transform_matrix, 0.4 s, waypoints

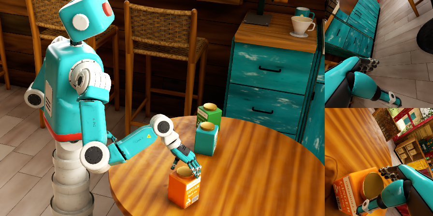R 242 -383 858, 0 0 -100, 71 -71 0, 63, tips 10 -8 81, 14 69 82, 3 70 83, -8 70 80, -19 69 68. L 190 131 644, 0 0 -100, -100 0 0, 63, tips 10 8 81, 14 -69 82, 3 -70 83, -8 -70 80, -19 -69 68. Camera -338 -1264 1615, 43 77 -47, 89 -46 5
right matrix: 0.706 0.708 -0.003 0.242 0.708 -0.706 -0.001 -0.383 -0.003 -0.002 -1.000 0.858; gripper: 0.063; thumb: 0.010 -0.008 0.081; index: 0.014 0.069 0.082; middle: 0.003 0.070 0.083; ring: -0.008 0.070 0.080; little: -0.019 0.069 0.068
left matrix: 0.000 -1.000 -0.002 0.190 -1.000 0.000 0.002 0.131 -0.002 0.002 -1.000 0.644; gripper: 0.063; thumb: 0.010 0.008 0.081; index: 0.014 -0.069 0.082; middle: 0.003 -0.070 0.083; ring: -0.008 -0.070 0.080; little: -0.019 -0.069 0.068

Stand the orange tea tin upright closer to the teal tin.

right matrix: 0.706 0.708 -0.003 0.242 0.708 -0.706 -0.001 -0.382 -0.002 -0.002 -1.000 0.851; thumb: 0.010 -0.005 0.082; index: 0.014 0.068 0.083; middle: 0.003 0.067 0.083; ring: -0.008 0.068 0.080; little: -0.019 0.067 0.069
left matrix: 0.000 -1.000 -0.001 0.190 -1.000 0.000 0.001 0.131 -0.001 0.001 -1.000 0.643
